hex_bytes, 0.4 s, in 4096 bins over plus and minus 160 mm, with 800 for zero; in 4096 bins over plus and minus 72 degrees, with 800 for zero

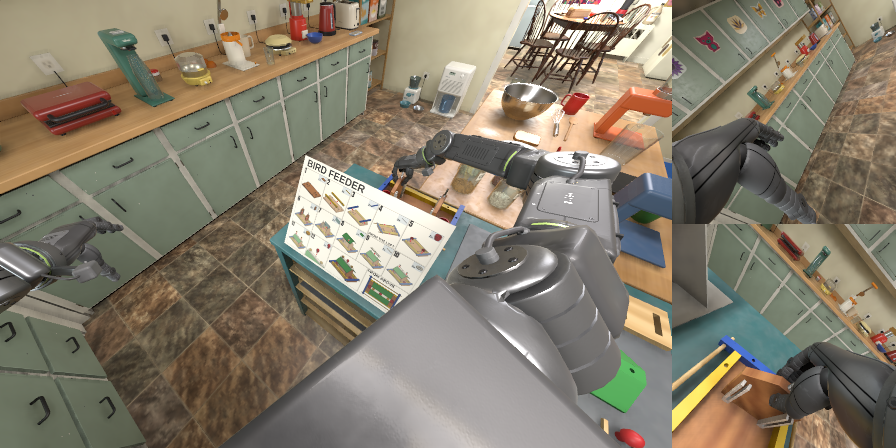R 222 525 596, 0 100 1, -77 -1 64, 7, tips 13 27 104, 20 46 105, 5 47 105, -8 36 47, -18 35 43. L -416 364 218, -9 97 24, 33 26 -91, 81, tips 13 10 103, 18 -89 104, 3 -90 105, -11 -90 102, -24 -88 86. Base. Head -35 52. Camera 640, 0 79 61, 100 0 0

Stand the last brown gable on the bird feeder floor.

804809841800800800FFF8008008008008008008008008008008008008008008007FB801801800800800000800800800800800800800800800800800800800800800800800800800800
